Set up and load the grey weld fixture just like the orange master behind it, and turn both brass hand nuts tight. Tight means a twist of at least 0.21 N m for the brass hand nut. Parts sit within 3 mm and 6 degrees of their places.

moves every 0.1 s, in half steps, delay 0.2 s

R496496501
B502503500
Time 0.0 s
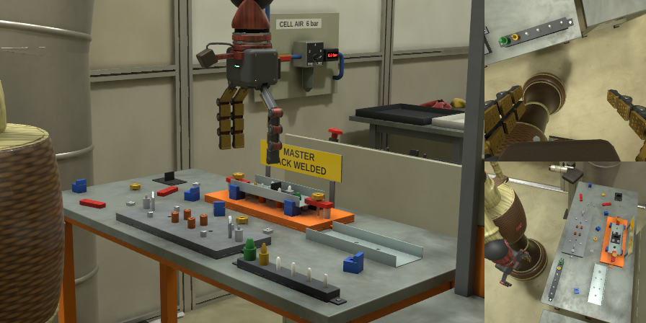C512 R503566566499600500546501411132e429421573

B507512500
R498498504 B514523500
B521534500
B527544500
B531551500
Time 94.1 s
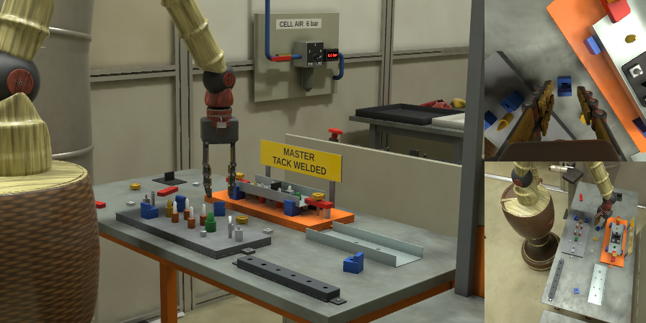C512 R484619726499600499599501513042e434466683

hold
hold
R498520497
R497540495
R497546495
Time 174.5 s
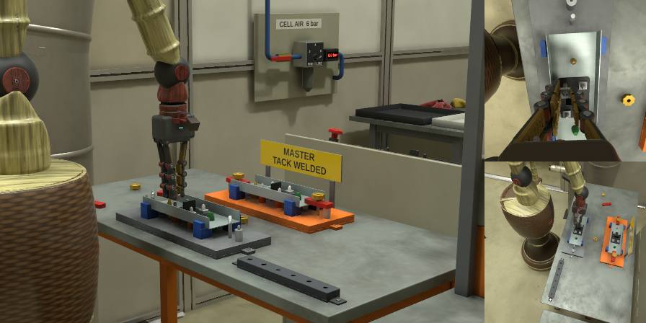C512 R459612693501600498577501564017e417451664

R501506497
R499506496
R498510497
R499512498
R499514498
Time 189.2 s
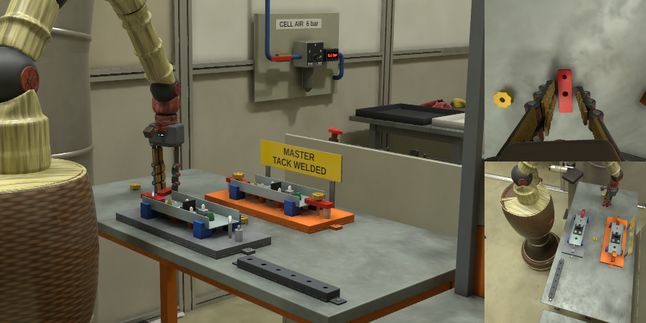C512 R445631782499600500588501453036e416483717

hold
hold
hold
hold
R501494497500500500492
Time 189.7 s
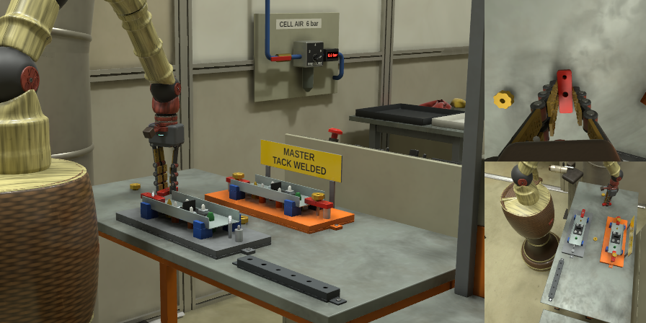C512 R445631782499600500588501453024e416483717

R501490497
R501470497
R499446498
R499434498
R498440494
R499458496
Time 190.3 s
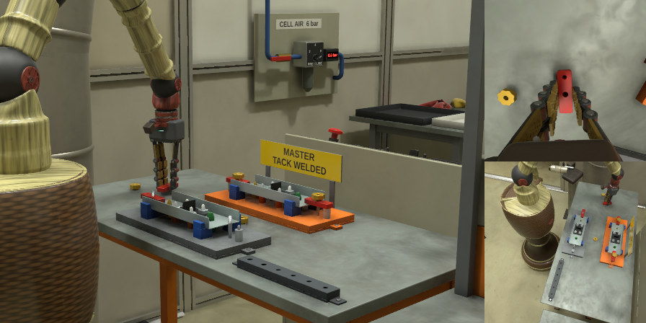C512 R446624782499600500588501453024e414478714

R500472500
R500486500
hold
hold
R512478458502504499500
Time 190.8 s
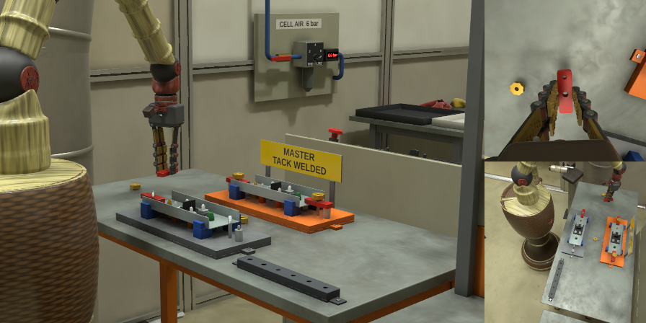C512 R446617782499600500588501453024e413475712

R527460419502510499500
R537448390502524499500
R541452383498538501500
R544460383498554501500
R546468382497564502500
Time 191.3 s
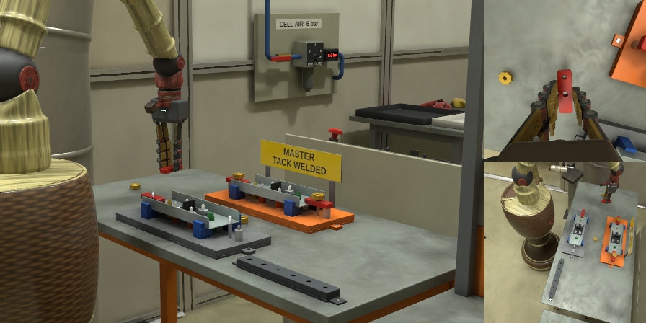C512 R451609766500600502582501442024e415463698

R546476379497568499500
R548480378497570499500
R547488377497570499500
R549492375497570499500
R549496375497570499500
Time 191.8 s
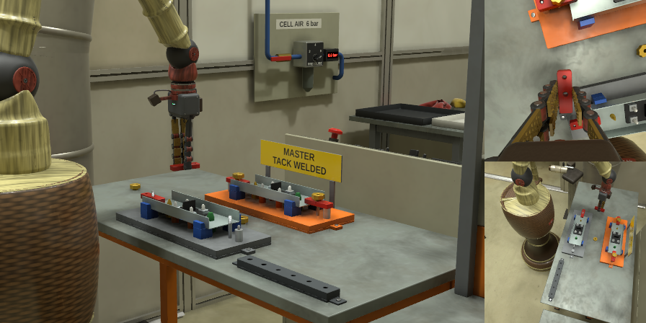C512 R463603735499600502537502407024e418455680

R547494377497570499500
R546496375497570499500
R546496375497570499500
R546496375497570499500
R544494376497568499500
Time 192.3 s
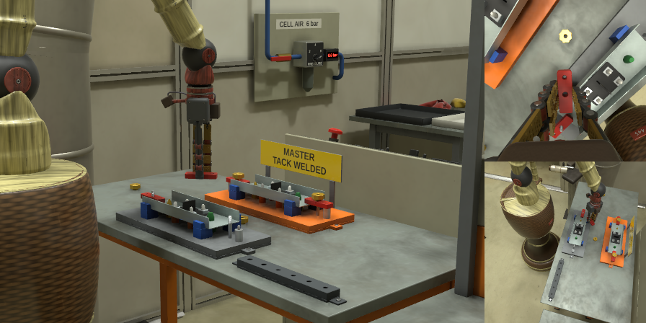C512 R475603704500600502476502403024e422451664

R546498375497562499500
R546502379497554499500
R543508389497540499500
R537514405497524499500
R523524434497512499500
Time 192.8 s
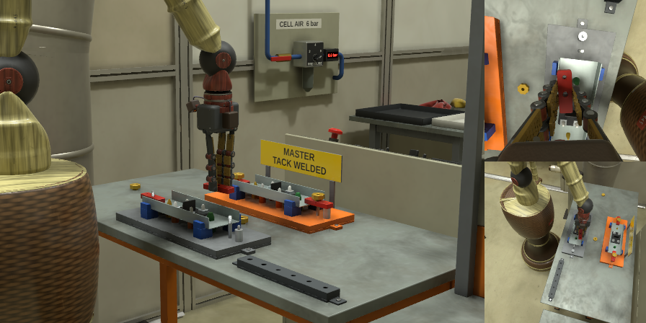C512 R487603673500600502429501430024e427451651

R512530461
R503524483
R499512496
hold
R497498499
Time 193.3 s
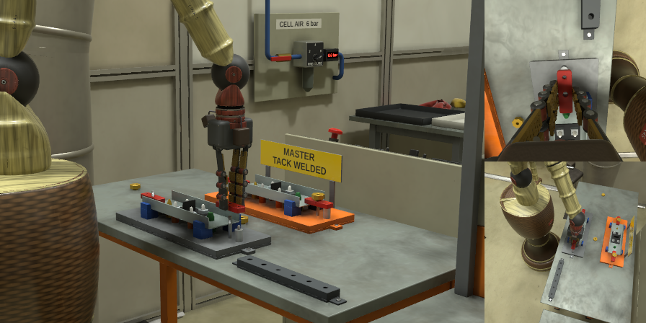C512 R492610660500600501424500435024e433455648

hold
hold
hold
hold
R498496501
hold
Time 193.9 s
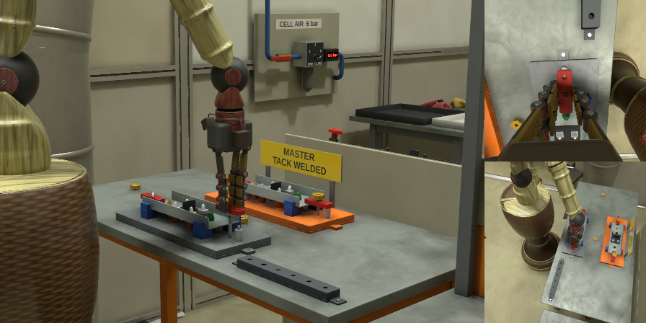C512 R492610660500600501424500435024e433455648

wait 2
R500504500
R500510500501500497500
R500512500
R497506499
R497504499
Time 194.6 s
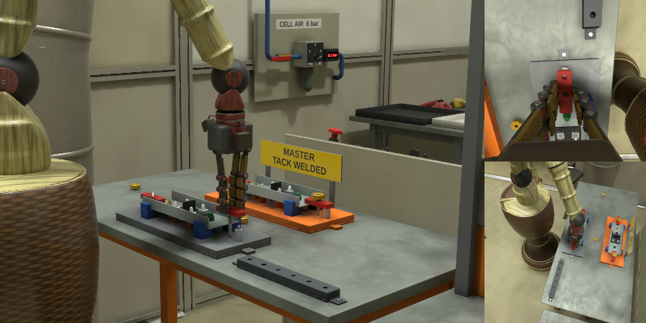C512 R492612661501600501424501435024e434456649

R496506498
R499512498
R499516498
R497518499
R497516499
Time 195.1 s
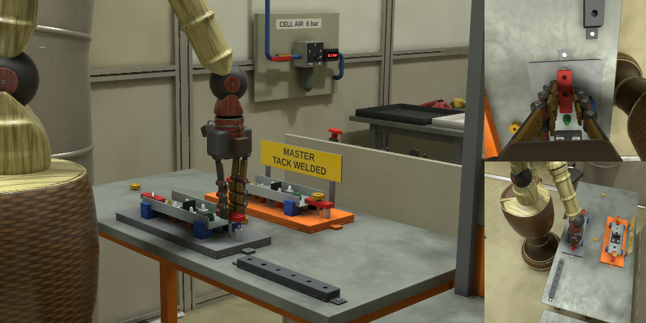C512 R492615661501600501424501435024e436458649

R497512499
R499508498
hold
hold
R499502498500500500514
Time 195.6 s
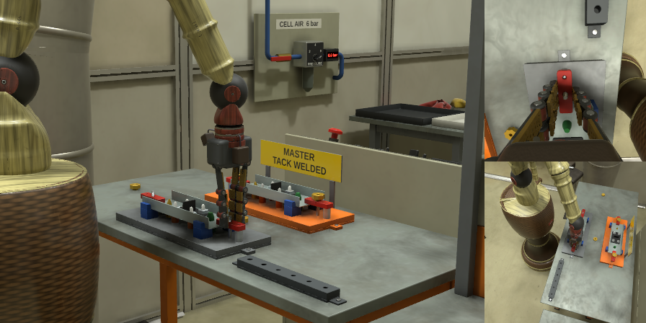C512 R492619661501600501424501435024e438460650

R499502498500500500512
hold
hold
hold
hold
hold
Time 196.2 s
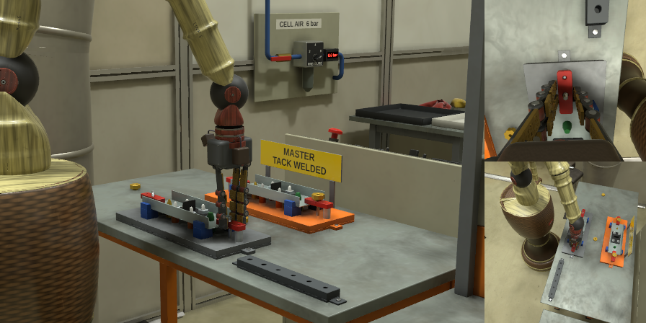C512 R492620661501600501424501435035e439460650

hold
hold
hold
R500458507500498500504
R502422521500492500500
R505430550500466500500
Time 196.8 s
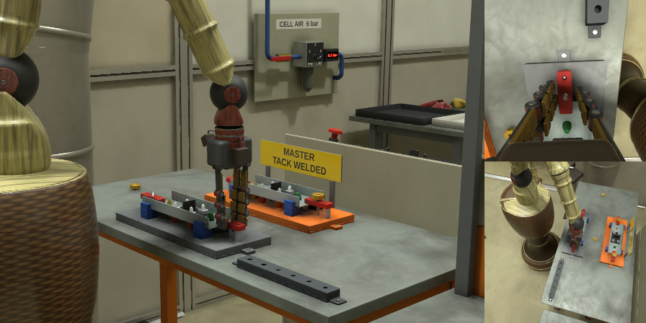C512 R492619661501600501424501435035e437459649

R502470574498440501500
R508500586498420501500
R513510583500412500500
R508516576501408502500
R508514572501408502500
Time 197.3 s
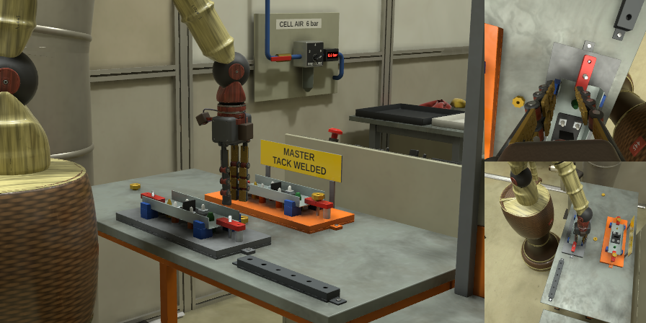C512 R494610677501600500460500408036e434457657

R507516570503408501500
R508520572502410499500
R509526574502414499500
R510530573502424499500
R507538553503452501500
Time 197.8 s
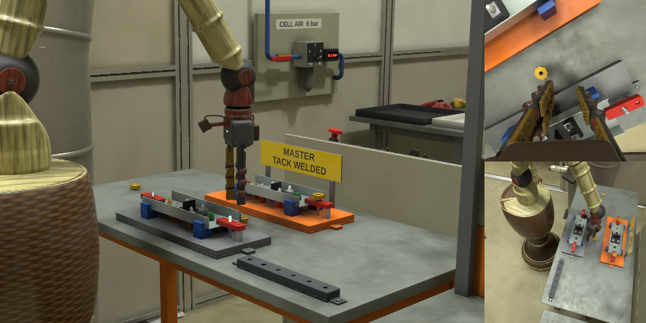C512 R497615696499600500540500408040e439463669

R503540529502480499500
R500528510502496499500
R500512500
hold
hold
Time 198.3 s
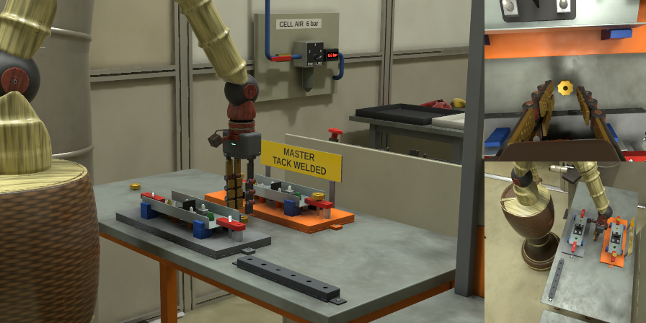C512 R498624707499600500565500424040e444470675

hold
R499498498
hold
hold
hold
R499496496
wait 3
